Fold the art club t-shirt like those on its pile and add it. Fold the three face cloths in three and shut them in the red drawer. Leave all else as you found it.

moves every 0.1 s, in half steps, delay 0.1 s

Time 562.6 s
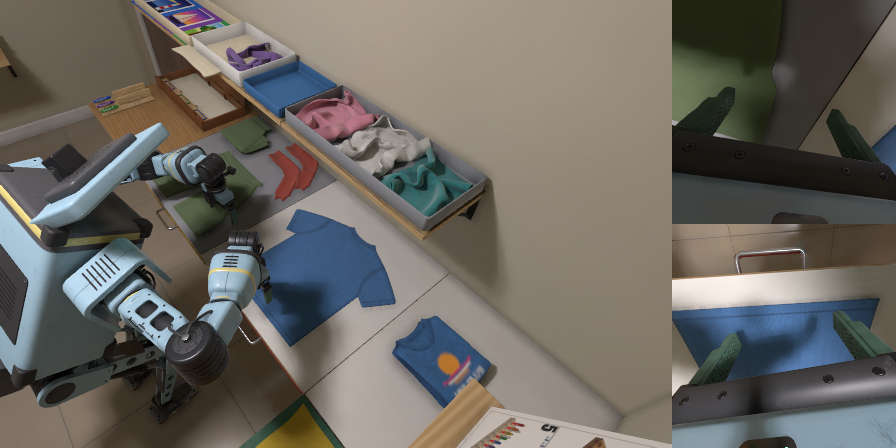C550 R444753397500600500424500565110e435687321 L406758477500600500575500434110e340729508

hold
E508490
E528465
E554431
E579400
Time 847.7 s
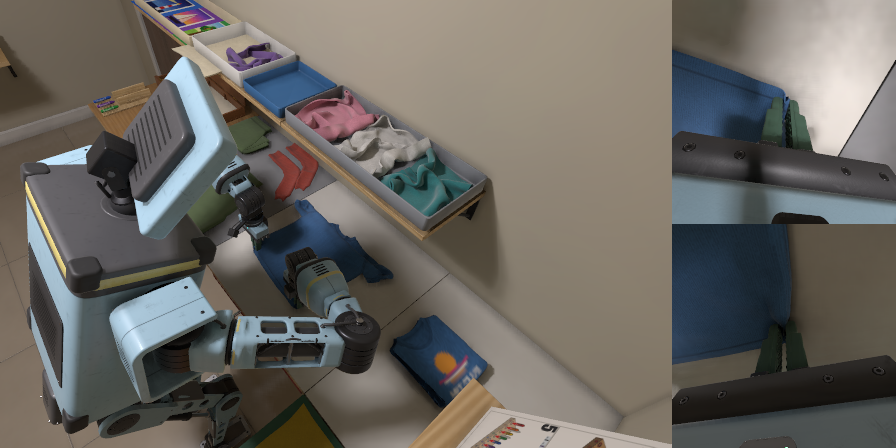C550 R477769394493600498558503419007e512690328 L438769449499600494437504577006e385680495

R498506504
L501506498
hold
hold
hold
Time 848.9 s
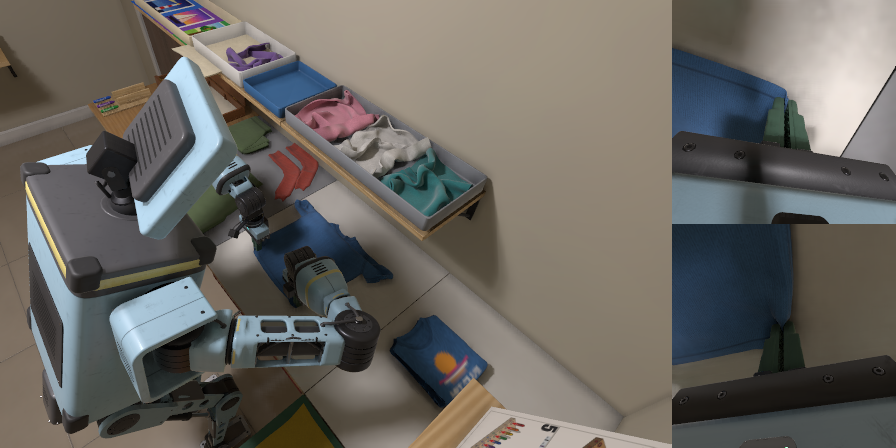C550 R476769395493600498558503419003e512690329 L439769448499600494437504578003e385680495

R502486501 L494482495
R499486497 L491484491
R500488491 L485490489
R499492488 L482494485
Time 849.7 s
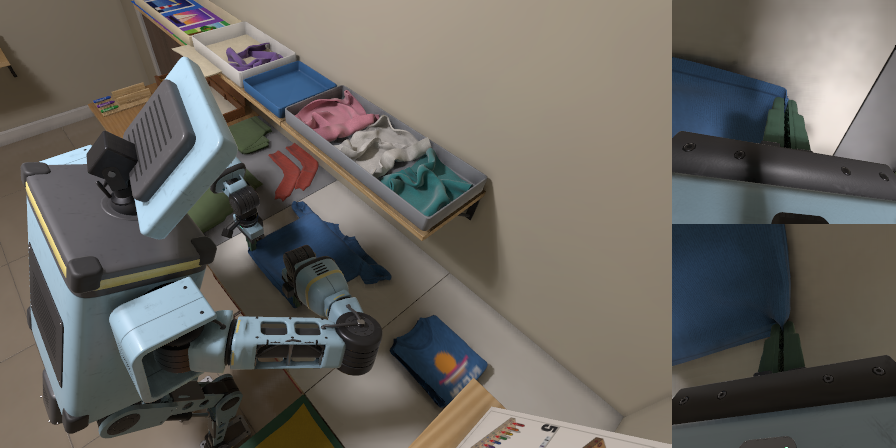C550 R476765393493600498558503419003e512688327 L435765445499600494437504577003e384678496

hold
B492500500
B477500500
B462500500
B453500499
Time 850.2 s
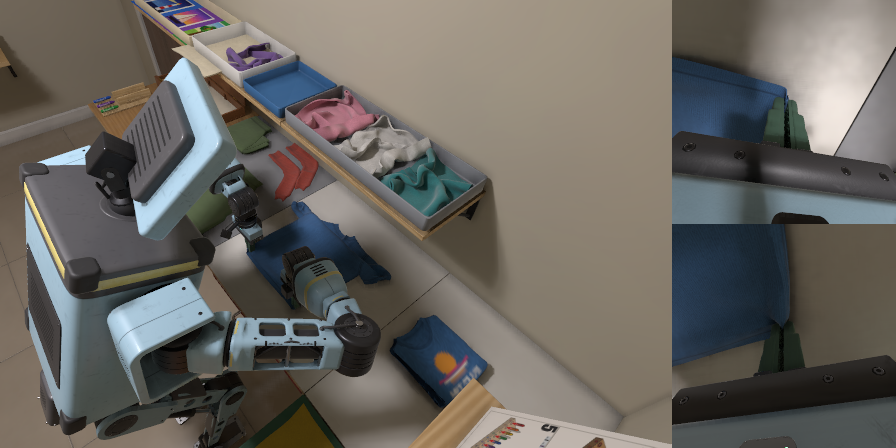C550 R474766391492600498558503419003e509688325 L433766443498600494437504577003e381678493

B453500499
B462500500
B478500500
L505504504499500502500
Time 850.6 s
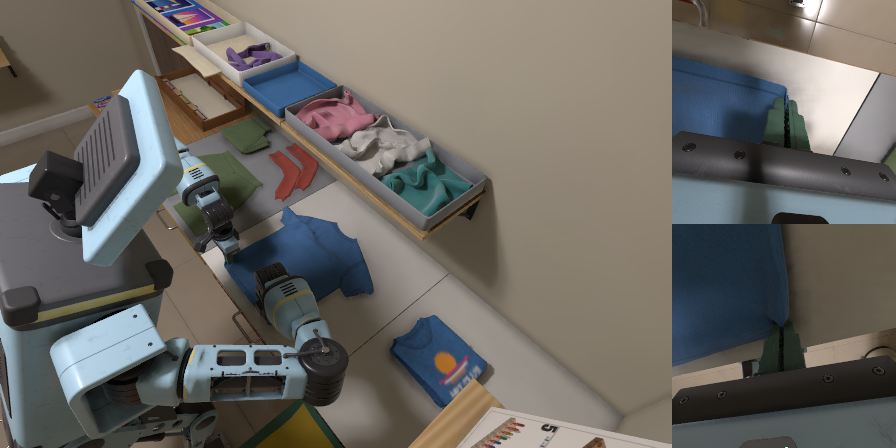C550 R457765377493600499558503419003e494688312 L416765430499600494437504578003e366678481

hold
L503502503
hold
hold
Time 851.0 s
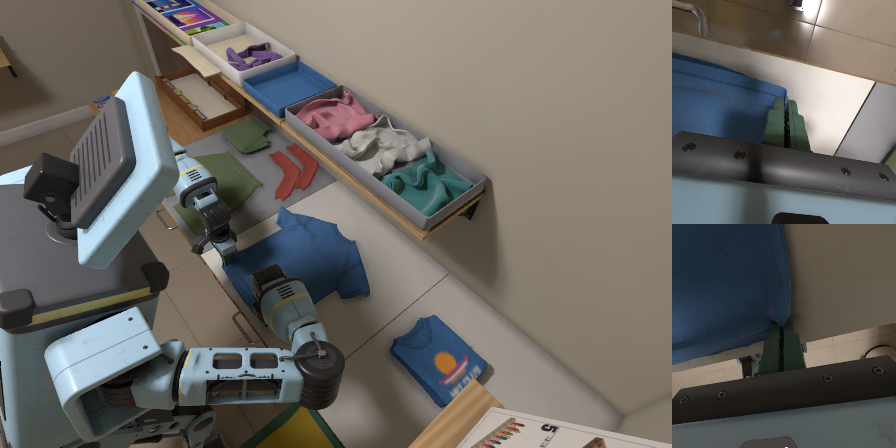C550 R457766377492600498558503419003e493688311 L416765429498600494437504578003e365678480

hold
hold
R499496502
R497490503 L500500500498500499500
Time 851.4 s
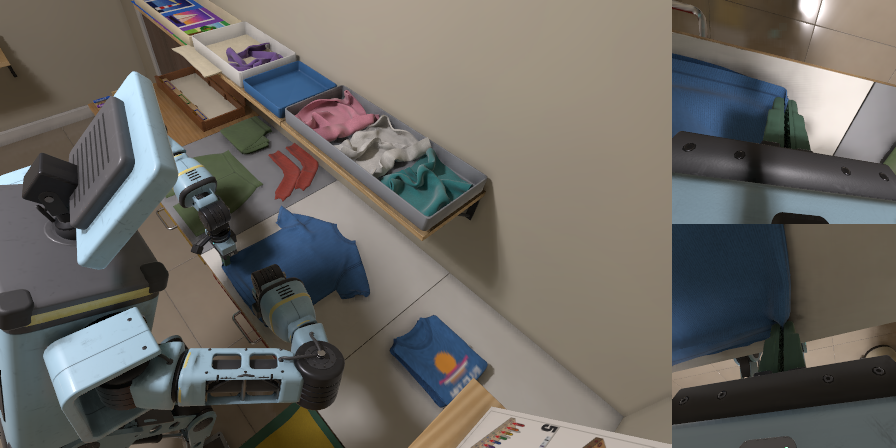C550 R457765377493600498558503419003e493688311 L416765429498600494437504578003e365678480

R495484506498500499500 L500500500497500497500
R491482509 L500502500495500496500
R491480511498500499500 L500502500495500496500
R490480513497500497500 L500502500495500496500
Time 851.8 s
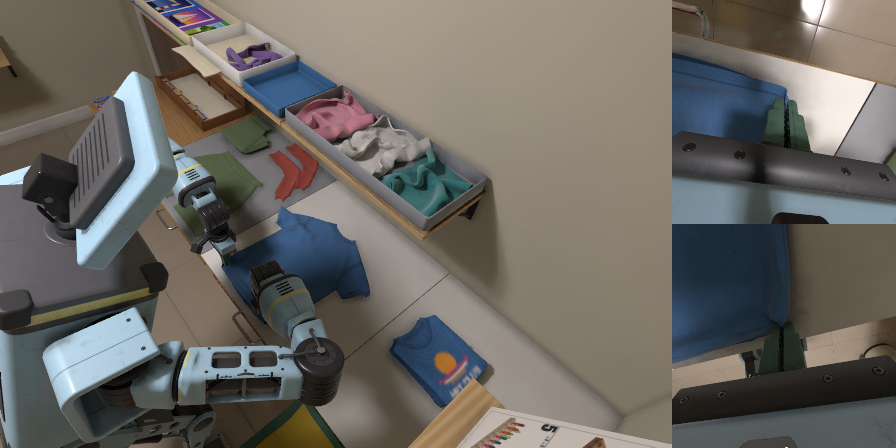C550 R456762378493600498558502419003e493687313 L416765429500600492437506578003e363678481

R488480517497500497500 L500500500495500496500
R485482519495500496500
R482484520495500496500 L500502500496500498500
R481488522495500496500 L500502500495500498500
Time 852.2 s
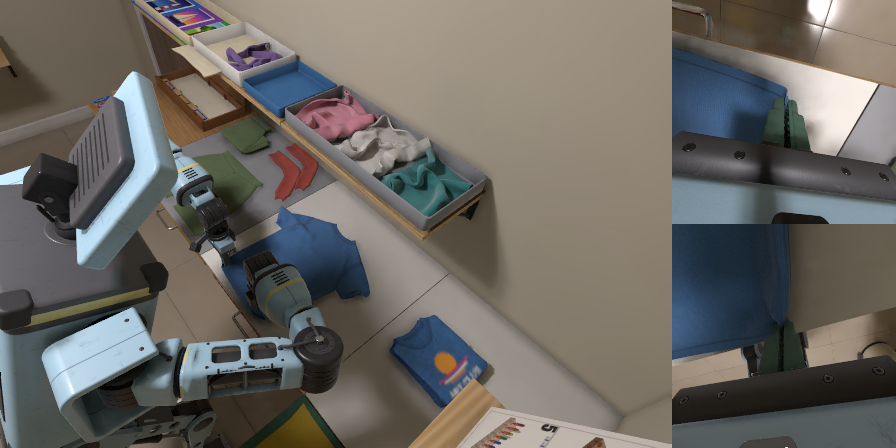C550 R453758381495600495558499418003e493685319 L416765429503599489437510577003e361679482

R480492524495500498500 L500500500495500496500
R480496524493500497500 L498500499497500497500
R480500524494500495500 L498502499497500497500
R481504522494500493500 L500500500495500496500
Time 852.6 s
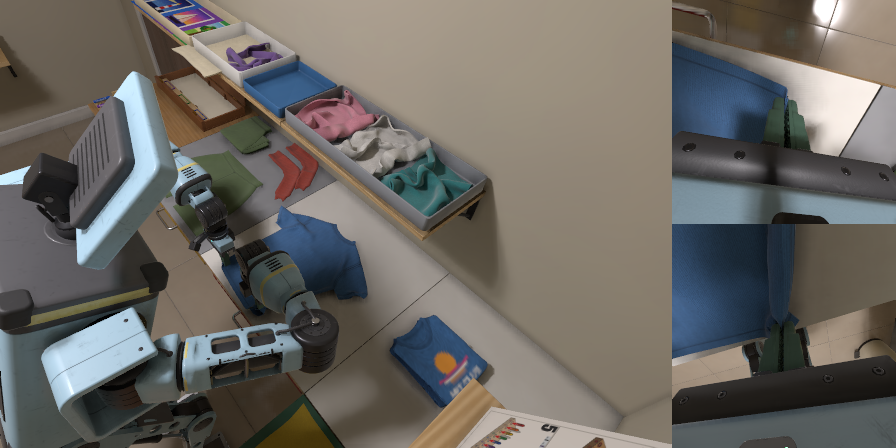C550 R449756386498600491558494419003e491685328 L416766429505599486438514577003e359680482

R481508522495500496500 L500500500495500498500
R484512521495500496500 L500502500496500498500
R487514518494500495500 L500502500495500496500
R490516513493500492500 L500500500495500496500
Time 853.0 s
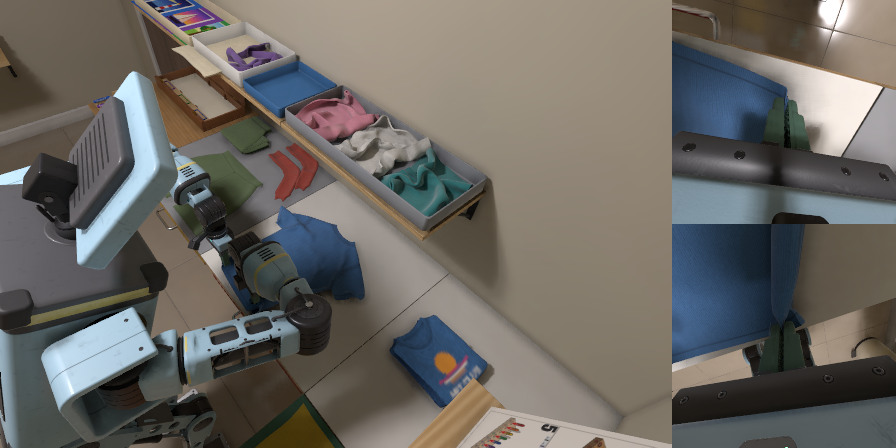C550 R445758391502599487557488419003e487686337 L416766429507598483438518576003e357680483

R491520509493500492500 L500500500495500496500
R493522506494500495500e486504527 L500500500495500496500
R497520503495500496500 L500500500495500496500
R499516502497500497500
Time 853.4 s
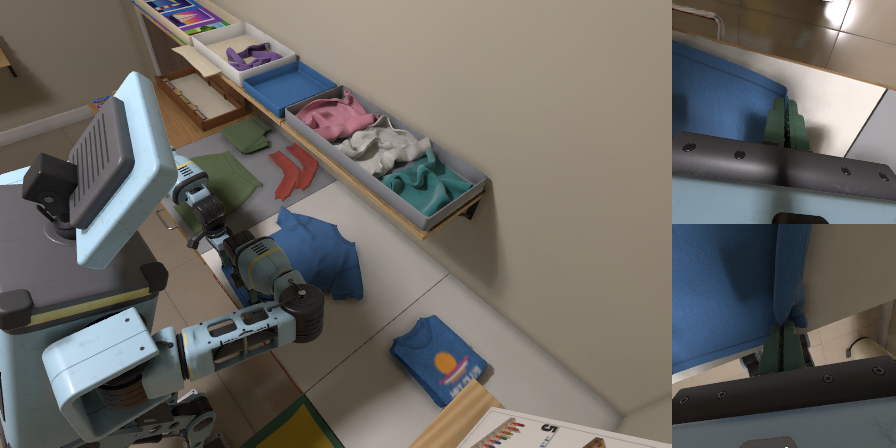C550 R443762393507598481557481420003e484688344 L415766429510597480439522576003e354681484

R499510502 L500502500498500499500
hold
L500500500
R500500500
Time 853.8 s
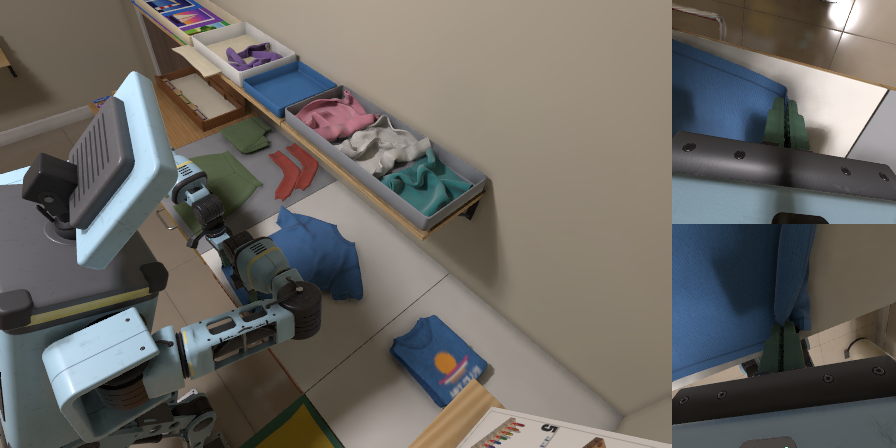C550 R443764394508598480556479420003e483689346 L415766429511597478439524575003e353681484

hold
R501496498
R500490496499500502500
R502484495501500503500
R503480493503498503500
R504478491503498503500
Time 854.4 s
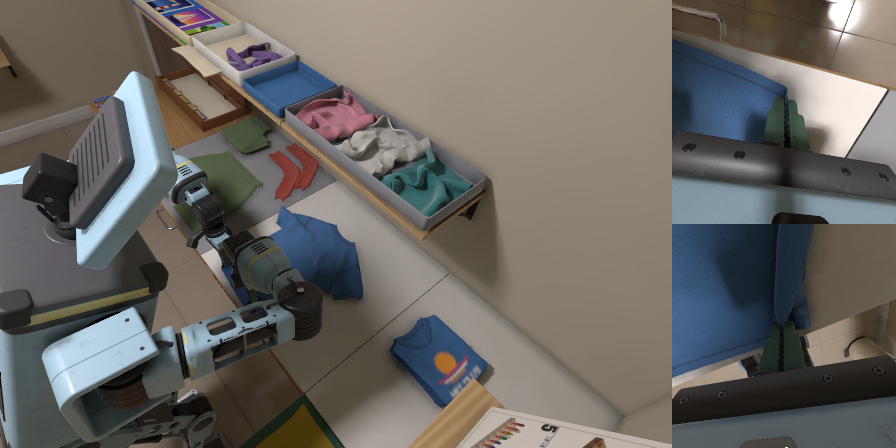C550 R443762393507598481557480420003e484688344 L415766429511597478439524575003e353681484

R507480490503500503500
R509482489505500504500
R513486486505500504500
R516492483505500504500
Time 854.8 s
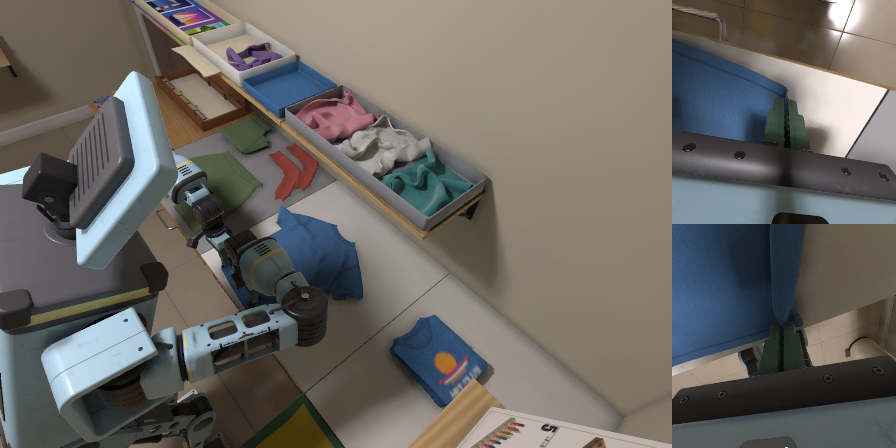C550 R444758391504599484558484420003e486685340 L415766429511597478439524575003e353681484

R518498480504500506500
R520498474506500507500
R521498472506500505500
R520500474506500505500
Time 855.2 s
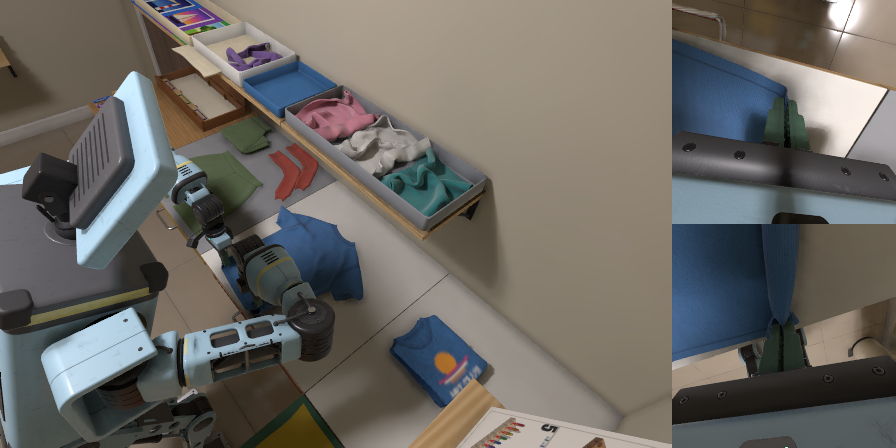C550 R448757387500599487558490419003e490685331 L415766429511597478439524575003e353681484

R519502478505500504500
R519508478506502505500
R519516478506500505500
R515522481506500505500
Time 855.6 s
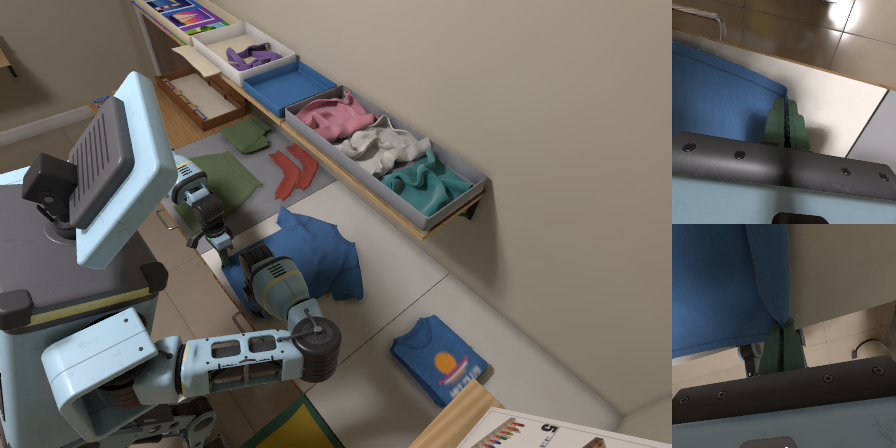C550 R452757381497600492558495419003e492685321 L415766429511597478439524575003e353681484

R515524482506500505500
R511524485506500505500
R509524489e501504478
R506522492502500501500
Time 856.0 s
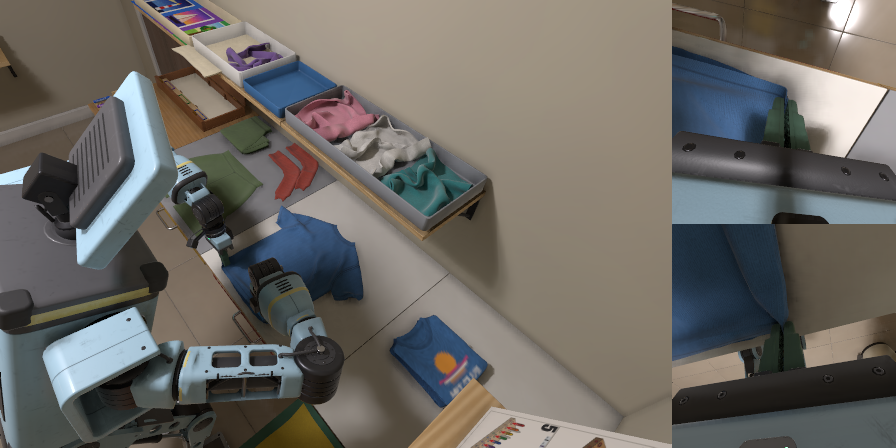C550 R456762378493600497558502419003e493688312 L415766429511597478439524575003e353681484

R506520496502500501514
R504516495500500500504
R504508495
R504502495500502500494
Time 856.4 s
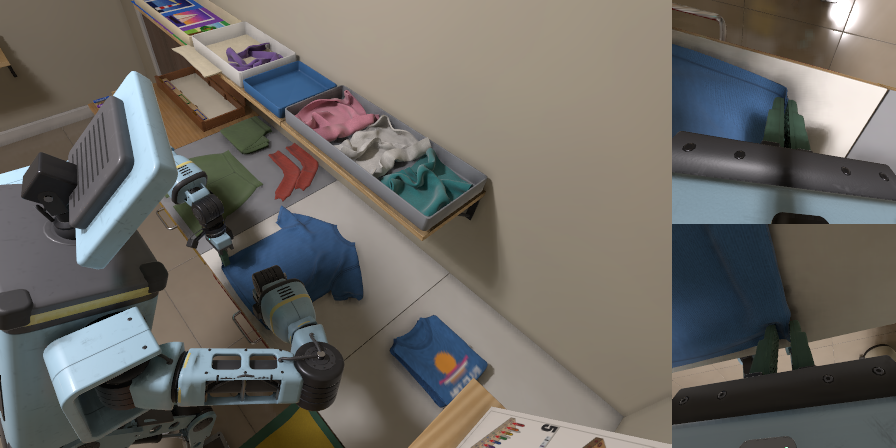C550 R457767376492600498558503419016e493689311 L415766429511597478439524575003e353681484

R504502495500502500513
R504502495500500500500
R503500497500498500507
R504500495
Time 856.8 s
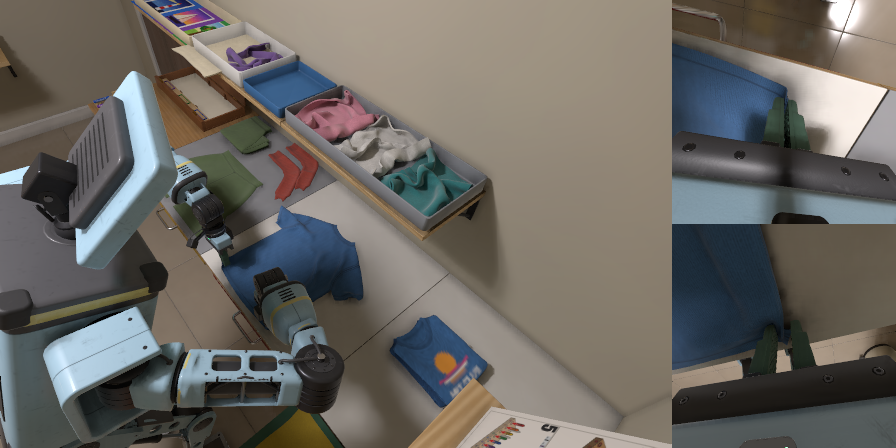C550 R458767375492600498558503418017e493689309 L415766429511597478439524575003e353681484

R504500495500500500506
R504498495
R506496496
R506492496
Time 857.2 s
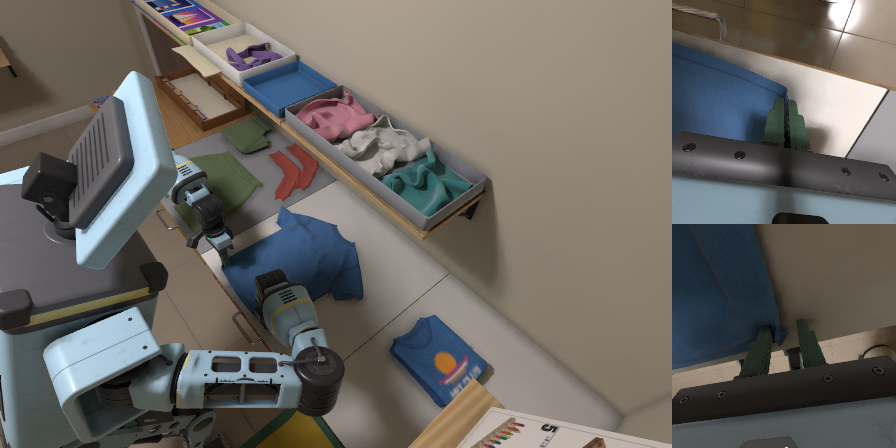C550 R459767374492600498558503419030e493689308 L415766429511597478439524575003e353681484

R504488495
R503488497
R503490499
R503490499
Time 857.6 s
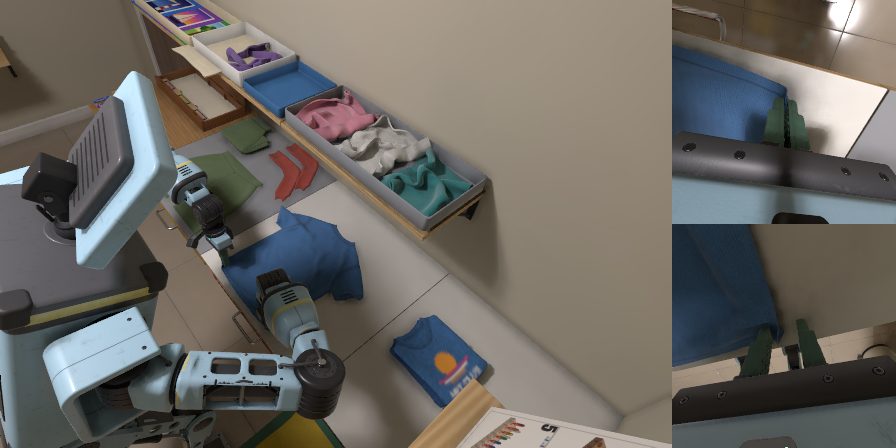C550 R460765373492600498558503419030e493687307 L415766429511597478439524575003e353681484

R503492499
hold
hold
hold
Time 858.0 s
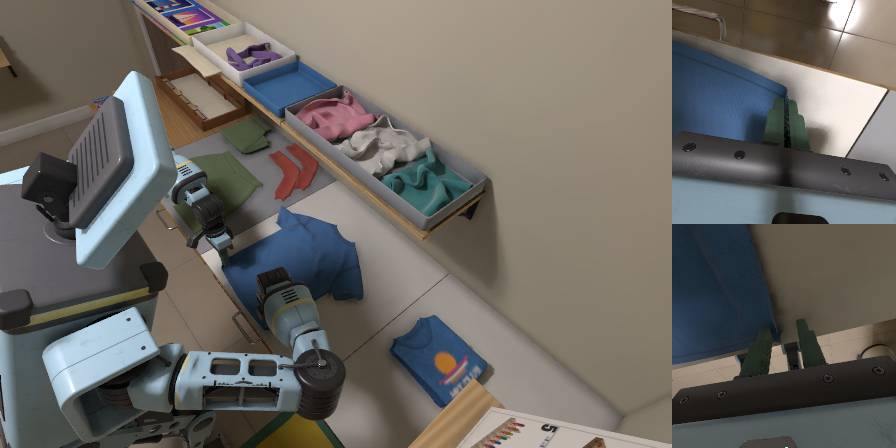C550 R460763373492600498558503419030e493687306 L415766429511597478439524575003e353681484

R500496500 L501498498
R500492500501502498504 L501494498502500501500
R502488501501504498500 L502490496504500502500
R503486499501504498500 L504488495503500503500
R504482500501504498500 L505488494505500504500
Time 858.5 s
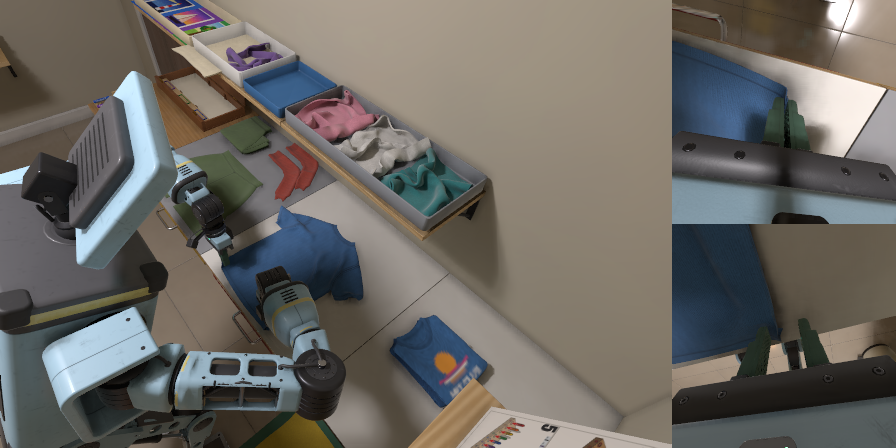C550 R460762373493600498557503418034e493686306 L416765429511597479439523576003e354681484

R506480501501504498500 L505486494505500504500
R506480501503504499500 L506486492506500505500
R507480499503506499500 L509484491506498505500
R511482500502508496500 L509486489506500505500
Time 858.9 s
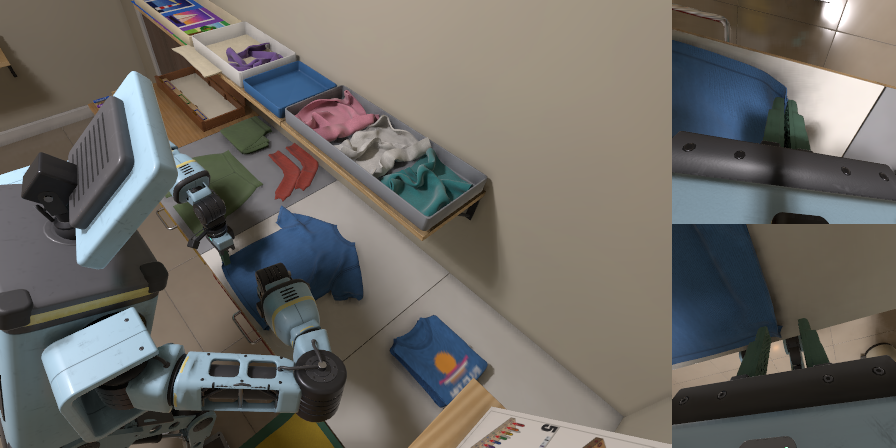C550 R461758373494600500555503416034e494684304 L417762427508598483438518576003e358679483

R516484503502508496500 L509486489506500507500
R524486504503508497500 L509486489506500507500
R534486507503508497500 L510486487508500506500
R543488511504510495500 L511486485508500506500
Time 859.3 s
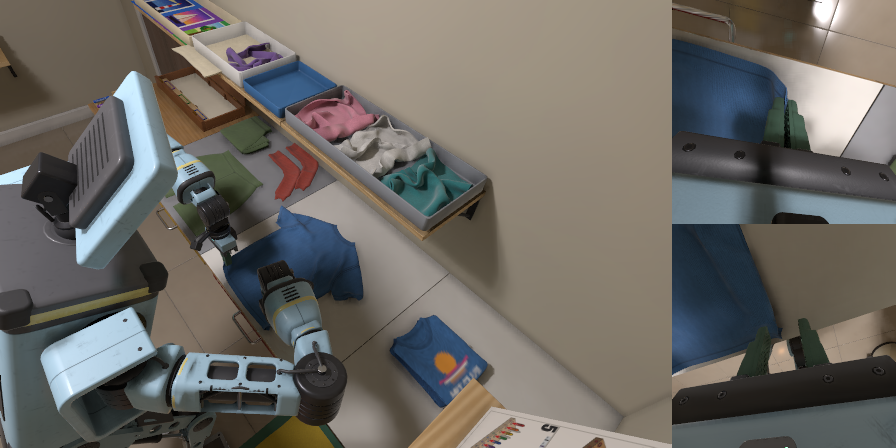C550 R465754374496600502550504413034e494682302 L419759425503599488437511577003e364676480

R549488513504510495500e502484496 L511486485508500506500
R552488517502510495500 L514488484508500506500e537486482
R553488519502510495500 L515488482507500508500e541484477
R552492521504510495500 L515490482507500508500
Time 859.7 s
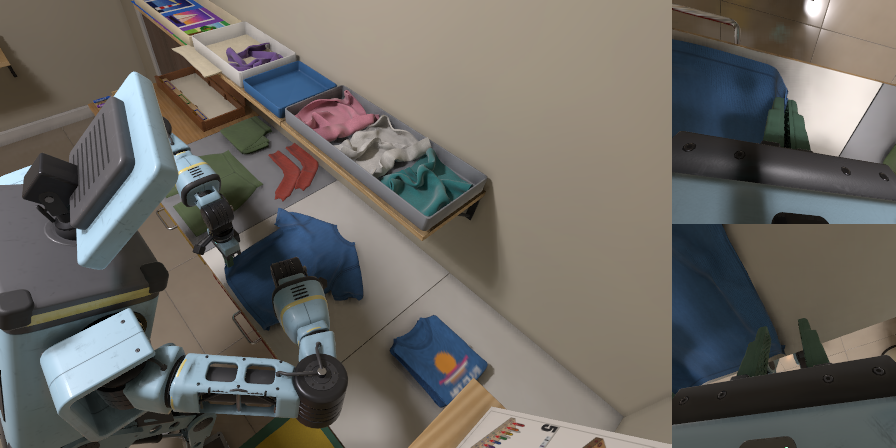C550 R475751377500600504543504410034e494679301 L421756421499600494437504577003e372674477

R552498521504510495500 L513496482508500506500
R549500522503510497500 L514498484508500506500
R546500525503510497500 L513500486508502506500
R545500527503510497500 L513502486507502508500
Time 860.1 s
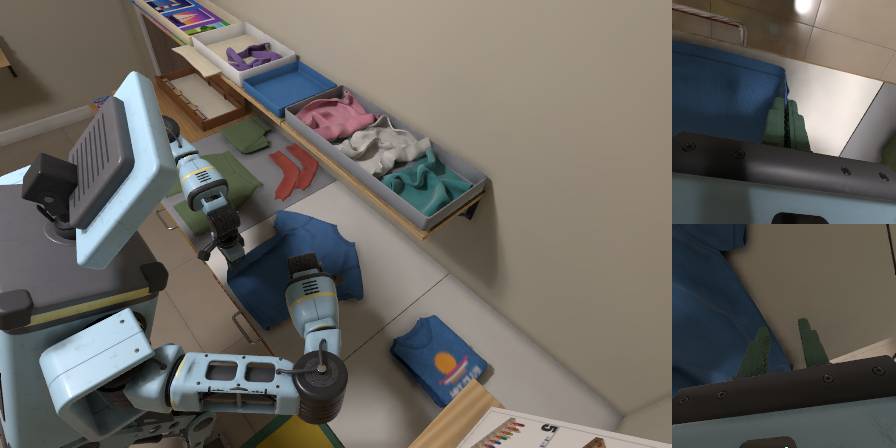C550 R486750381503600507536505407034e494679303 L424755418494600500437496577003e380672472

R546502525503510497500 L512504483509500509500
R546504525503512497500 L514506484510500507500
R546504525504512495500 L514506484510500507500
R543504526504510495500 L514506484507500508500
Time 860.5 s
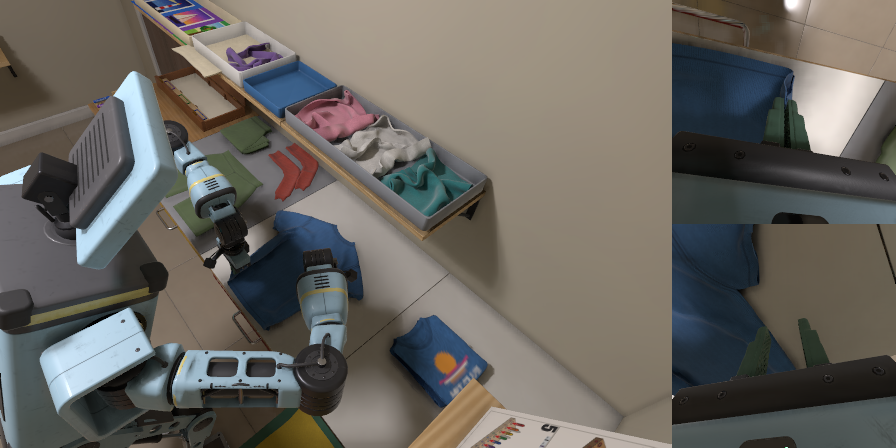C550 R496751387505599509529507404034e494680306 L427755415488599507438487577003e387672466

R543506526505510498500 L513506486507500508500
R539506524505510498500 L513506486510500507500
R538506524503510497500e499498522 L511508485510500507500
R532506526503510497500 L510510487510502507500
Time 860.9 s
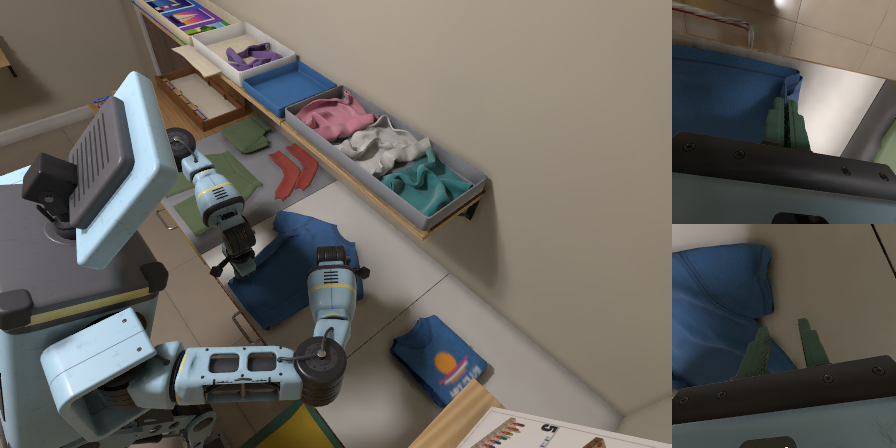C550 R505752392508599512521510403034e494682311 L430757411483598513438479576003e394674459

R530504522503510497500 L509510491509502509500
R525506522503510499500 L509512491511500509500
R524510520503510499500 L507514490513500510500
R521512516502508501500 L506514492511500509500e524506462
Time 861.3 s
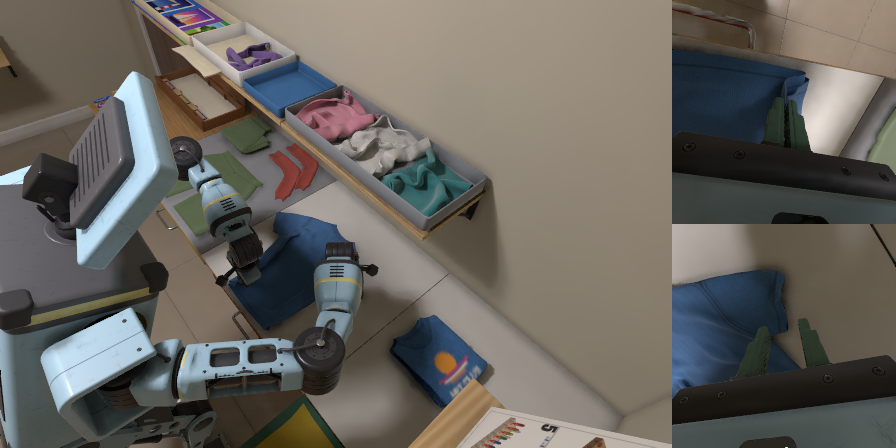C550 R512753397510599513514512402034e493682316 L432759409477595520441470574003e399676452

R518510513500508500500 L505514494510500507500
R514510513501508498500 L504512495508500506500
R511510509503506499500 L502512496506500505500
R510506507502504501500 L502510496506500505500
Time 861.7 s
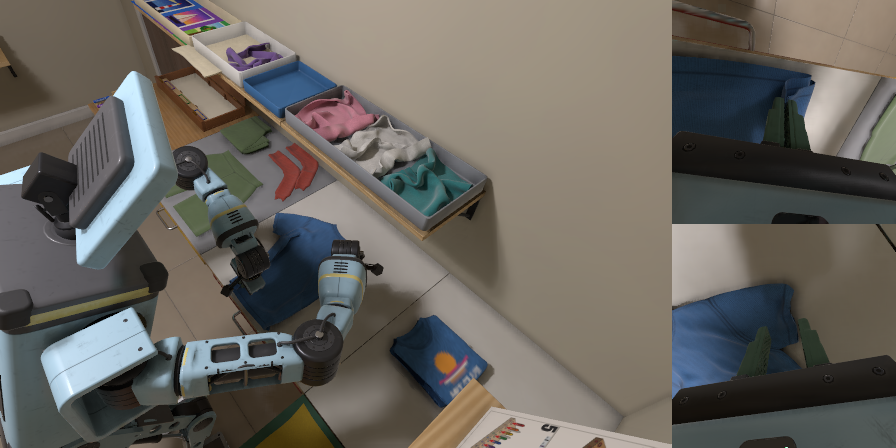C550 R516756401511599513508512401034e492684320 L433762407471592527443460572003e404678445

R506504505500504500500 L501508498505500504500
R503504503 L501504498
hold
L500500500
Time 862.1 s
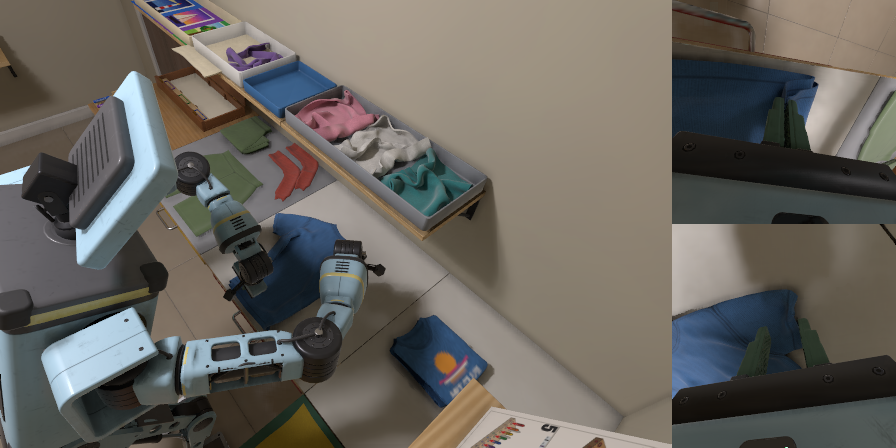C550 R517757402511598513505513401034e492685322 L434764407468590530444457570003e405679442

hold
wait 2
L500502500502500501500
L500502500502500501515
L501502498500502500504
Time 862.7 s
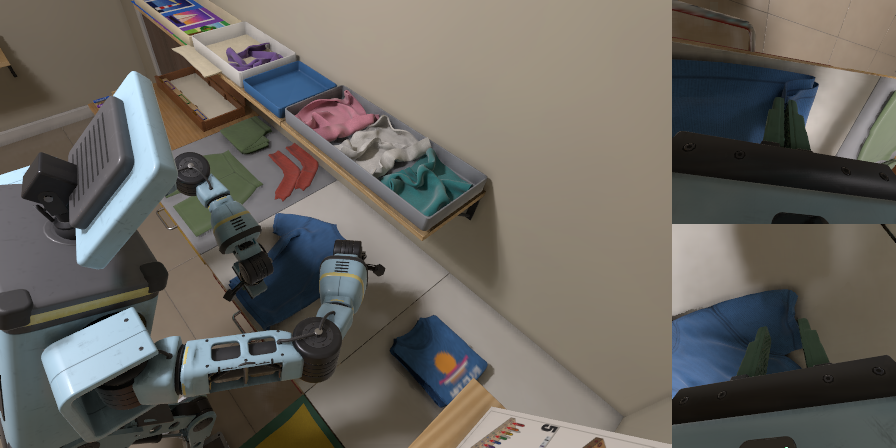C550 R517757402511598513505513401034e492685322 L434764407468590531444456570003e405679442

L501502498500502500504
L502504496
L502504496500500500504
L502502496
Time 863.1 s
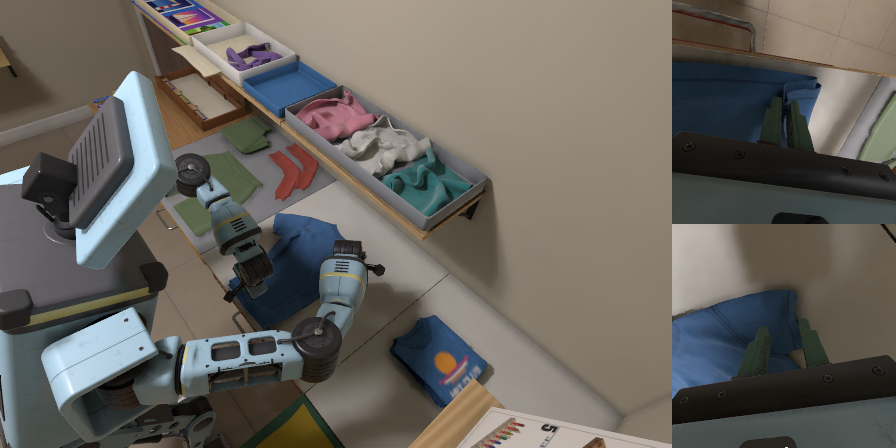C550 R517757402511598513505513401034e492685322 L434765406468590531444456571012e405680441

L502500495500500500505
L507500490
L510500487500500500504
L511500485
